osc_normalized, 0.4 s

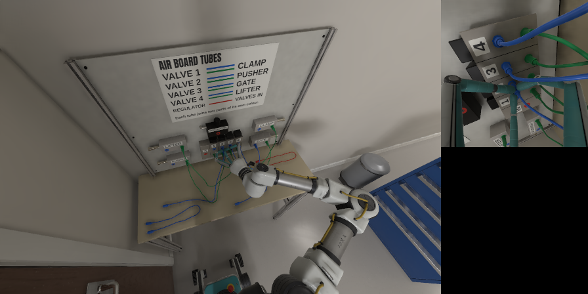R 706 -175 166, 94 24 -23, -33 67 -67, 7, tips 0 -5 164, 10 6 168, -11 5 167. Base. Head -16 53. Camera 217 -29 865, 57 -17 -80, -28 -96 0

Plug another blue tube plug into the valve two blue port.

[-0.003, -0.001, 0.004, 0.003, -0.010, -0.006, 1.00, 0.000, 0.000, 0.000, 0.000, 0.000, 0.000, 0.006, -0.001, -0.003, 0.000, 0.000, 0.000, 0.000, 0.000]
